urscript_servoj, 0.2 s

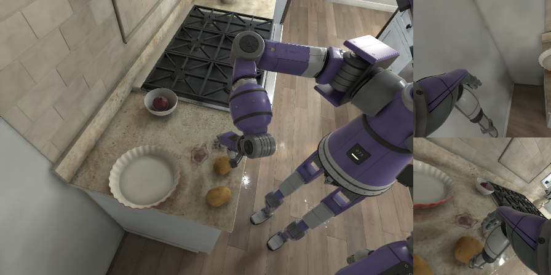R joints 106 45 -117 117 -108 103 -17, 378 -252 95, 0 0 -100, 3 -100 0, 79, tips 15 -1 124, 21 94 125, 4 94 125, -13 94 122. L joints 109 41 -63 101 71 -102 53, 491 150 405, 0 0 -100, -100 0 0, 96, tips 15 12 123, 21 -106 124, 4 -106 125, -13 -107 122. Torso joints 530. Camera 678 55 801, -32 -47 -82, -86 50 5
servoj([1.8449, 0.7780, -2.0405, 2.0470, -1.8916, 1.8041, -0.3050]) # right
rq_move(45) # right
set_thumb([0.015, -0.001, 0.124]) # right
set_index([0.021, 0.094, 0.125]) # right
set_middle([0.004, 0.094, 0.125]) # right
set_ring([-0.013, 0.094, 0.122]) # right
servoj([1.9097, 0.7078, -1.0978, 1.7559, 1.2393, -1.7727, 0.9278]) # left
rq_move(0) # left
set_thumb([0.015, 0.012, 0.123]) # left
set_index([0.021, -0.106, 0.124]) # left
set_middle([0.004, -0.106, 0.125]) # left
set_ring([-0.013, -0.107, 0.122]) # left
set_torso([0.530])

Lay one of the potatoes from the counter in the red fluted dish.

servoj([1.8383, 0.7559, -2.0512, 2.0385, -1.8811, 1.7878, -0.2774]) # right
rq_move(44) # right
set_thumb([0.015, 0.000, 0.124]) # right
set_index([0.021, 0.093, 0.125]) # right
servoj([1.9126, 0.7078, -1.0962, 1.7566, 1.2402, -1.7742, 0.9284]) # left
